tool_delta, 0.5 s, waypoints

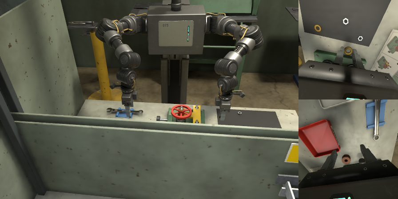R -138 869 1076, 0 100 0, 14 0 99, 72. L 345 912 1048, 0 100 0, -13 0 -99, 26. Camera 1019, -2 60 80, 100 4 0

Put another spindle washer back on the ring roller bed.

R501500500499500500500 L384536470500501500475
